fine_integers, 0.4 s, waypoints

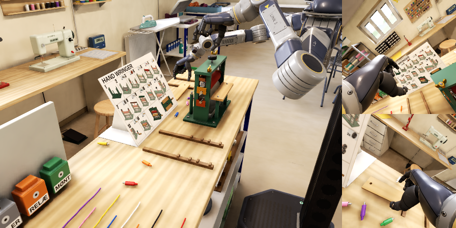R 687 -113 91, 0 16 -99, 100 3 0, 44, tips 15 6 124, 15 87 125, 6 44 74, -10 40 66, -21 39 60. L 449 260 388, 41 0 -91, -91 -1 -41, 40, tips 15 -9 124, 15 -85 126, 6 -44 74, -10 -40 66, -21 -39 60. Base. Camera 157 1184 600, 37 -80 -47, -91 -42 0
68685,-11259,9142,-21071,-21687,-1760,4433,1542,604,12446,1544,8713,12527,626,4360,7441,-982,4048,6606,-2132,3860,5994,44913,26037,38835,-19939,19834,-4299,3998,1487,-922,12411,1454,-8455,12559,644,-4384,7400,-989,-4038,6587,-2107,-3886,5956,0,0,0

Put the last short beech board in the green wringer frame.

69328,-10535,8287,-21011,-21630,-1803,4434,1528,586,12435,1538,8731,12526,626,4358,7407,-986,4059,6660,-2110,3858,6004,48223,34723,38873,-19846,19770,-4345,3989,1495,-991,12411,1456,-8485,12561,619,-4395,7371,-995,-4057,6559,-2079,-3879,5962,7,11,1
